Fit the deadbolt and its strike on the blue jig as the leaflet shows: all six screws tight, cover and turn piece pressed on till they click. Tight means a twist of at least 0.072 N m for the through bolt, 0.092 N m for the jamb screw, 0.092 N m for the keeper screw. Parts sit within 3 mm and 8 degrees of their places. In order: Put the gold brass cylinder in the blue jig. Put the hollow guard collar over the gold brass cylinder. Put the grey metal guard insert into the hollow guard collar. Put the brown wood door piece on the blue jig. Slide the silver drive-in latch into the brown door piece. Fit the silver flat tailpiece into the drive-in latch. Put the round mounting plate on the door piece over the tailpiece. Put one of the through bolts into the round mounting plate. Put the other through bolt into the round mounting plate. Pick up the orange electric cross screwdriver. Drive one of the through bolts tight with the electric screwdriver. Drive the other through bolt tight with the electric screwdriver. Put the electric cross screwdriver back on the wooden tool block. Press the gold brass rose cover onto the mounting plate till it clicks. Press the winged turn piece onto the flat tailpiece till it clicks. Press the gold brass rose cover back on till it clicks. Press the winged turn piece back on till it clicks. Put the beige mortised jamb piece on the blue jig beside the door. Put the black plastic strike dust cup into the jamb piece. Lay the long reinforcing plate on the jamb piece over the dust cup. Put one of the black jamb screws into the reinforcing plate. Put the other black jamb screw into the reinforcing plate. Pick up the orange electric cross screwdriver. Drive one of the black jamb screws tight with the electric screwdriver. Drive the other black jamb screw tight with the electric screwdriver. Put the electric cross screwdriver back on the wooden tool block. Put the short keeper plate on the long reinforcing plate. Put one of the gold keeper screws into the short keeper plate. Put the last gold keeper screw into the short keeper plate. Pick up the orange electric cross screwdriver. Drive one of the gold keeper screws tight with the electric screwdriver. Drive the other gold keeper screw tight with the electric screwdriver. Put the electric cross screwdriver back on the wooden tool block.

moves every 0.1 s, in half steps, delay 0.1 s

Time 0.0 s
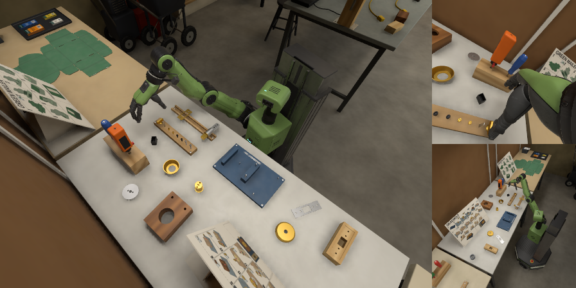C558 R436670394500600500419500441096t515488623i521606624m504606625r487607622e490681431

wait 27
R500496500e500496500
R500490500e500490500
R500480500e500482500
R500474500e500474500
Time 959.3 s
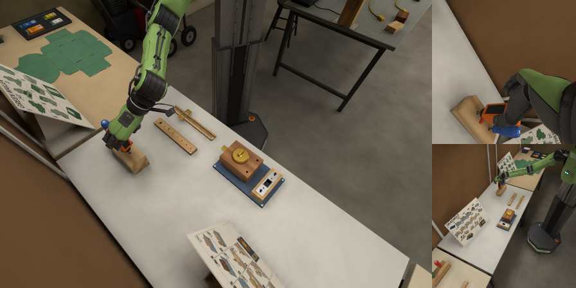C558 R426653351462589525445500416053t515514624i521581625m504584625r488585622e456602434

R476522516503500503500
R480518515t500498500
R485512511501500504500
R492504507
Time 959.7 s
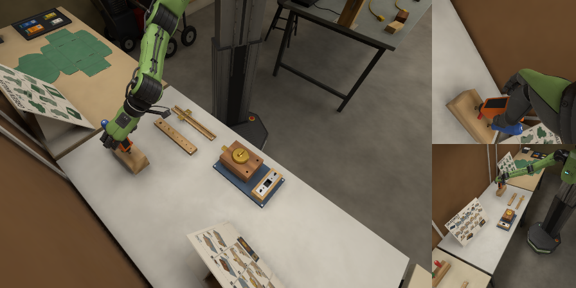C558 R421657354460588526445500416059t515510624i521584625m504584625r488585622e455602435

R497500503
hold
hold
hold
hold
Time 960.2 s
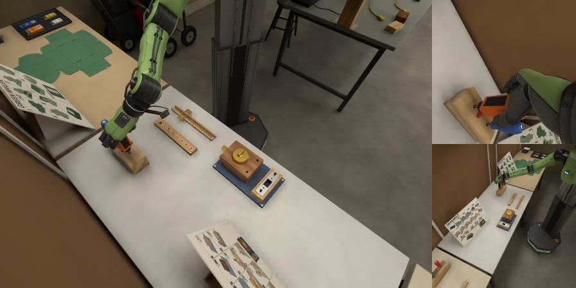C558 R421657355460588526445500416060t515510624i521584625m504584625r488585622e454602436

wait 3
Rt500503500i500496500m500497500r500497500
Rt500505500i500495500m500495500r500495500
Rt500505500i500495500m500495500
Rt500504500i500495500m500495500r500495500
Rt500504500i500495500m500495500r500495500
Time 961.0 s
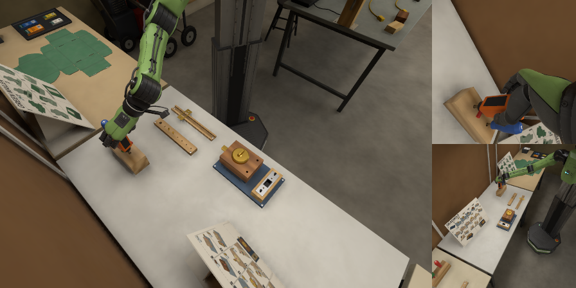C558 R421657355460588526445500416049t515515624i521578625m504579625r488580622e454602436

Rt500504500i500495500m500495500r500495500
Rt500504500i500495500m500495500r500495500
Rt500504500i500495500m500495500r500495500
Rt499500500i500495500m500495500r500494500
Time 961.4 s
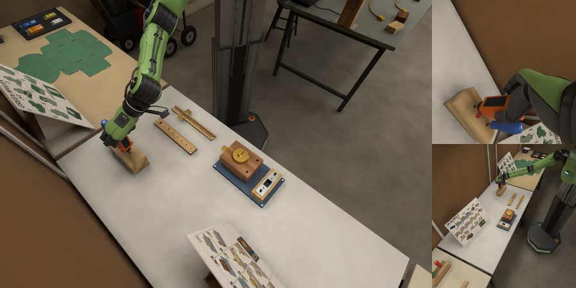C558 R421657355460588526445500416040t515518625i521573625m504573625r488574622e454602436

Rt500505499i500498499m500499499r500494500
Rt501520496i499491498m500496498
Rt503534490i499485496m500493497r500496499
R500500500500500500500t503538487i499481494m500491497r500494498
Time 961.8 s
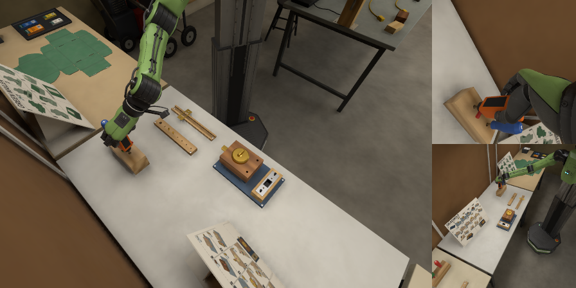C558 R420657355460588526445500416037t516520624i521571625m504572625r488571622e454602436

Ri500479494m500489497r500493498
hold
hold
hold
hold
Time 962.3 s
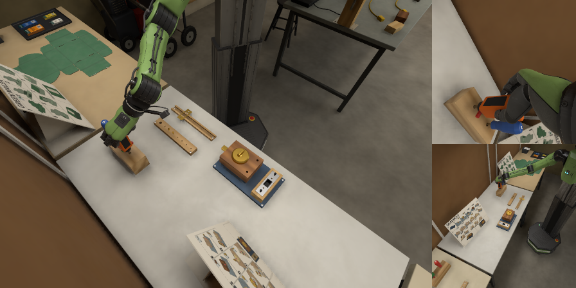C558 R421657354460588526445500416036t516521624i521571625m503571625r487571622e455602436

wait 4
Rt501536488r501493498
hold
R501496502
R499490503500504500500
R498482501500506500500
R499474498500508500500
R501470497500508500500
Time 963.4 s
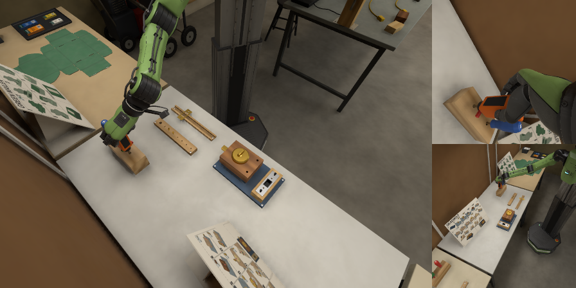C558 R420656355461588528443500418036t516521624i522571625m503571625r487570622e454602435

R500466500500508500500
R500468500501508502500
R500470500500508500500
R500472500500508500500
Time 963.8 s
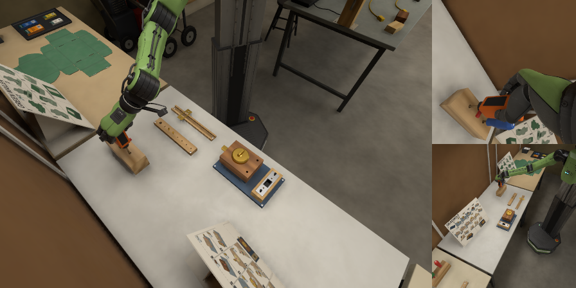C558 R421650354462588530438500422036t516521624i522571625m503571625r487570622e454600433

R498472501500508500500t500536488m501489497
R498472501501508502500
R500470500499508503500
R501470502501508502500
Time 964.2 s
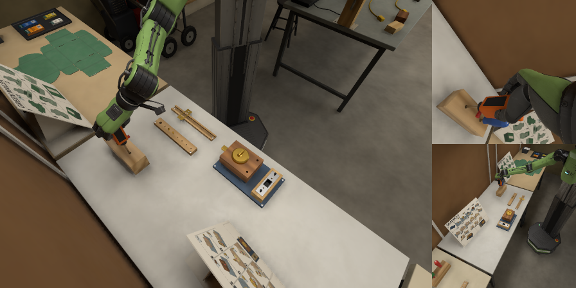C558 R420645354464588532434500425036t516520624i522571625m504571625r487570622e454599431

R501472502500506500500
R500472500500506500500
R500472500500506500500
R500480500
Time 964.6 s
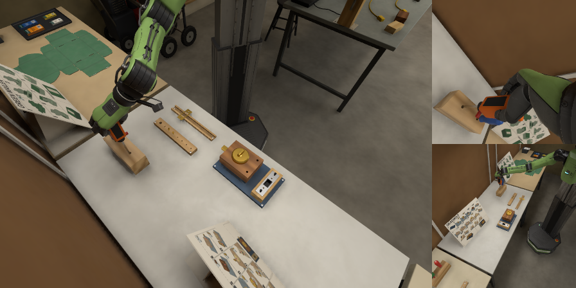C558 R420639354466588534430500429036t516520624i522571625m504571625r487570622e453596429

hold
hold
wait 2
Rt499536487
R503496501
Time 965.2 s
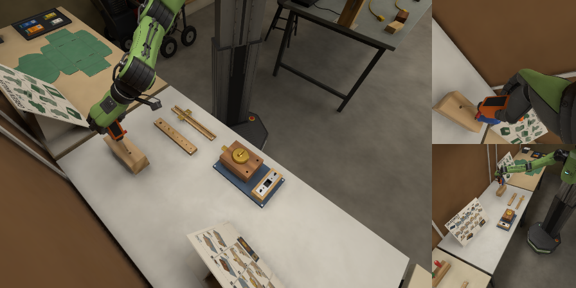C558 R420638354466588534429500429036t516520624i522571625m504571625r487570622e453596429

hold
hold
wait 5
R511494501500498500500
R523490501500496500500
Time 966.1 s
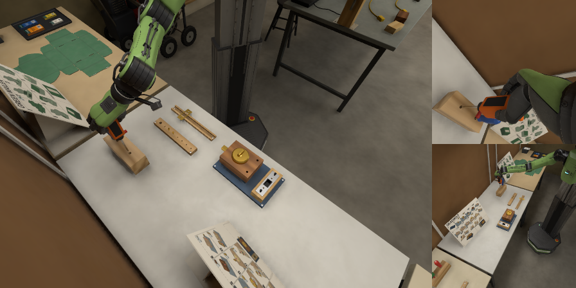C558 R420638354466588534429500429036t515520624i522571625m504571625r487570622e453596429

R540484500500490500500
R552482500501484502500
R565482498501478502500
R571482499500474500500
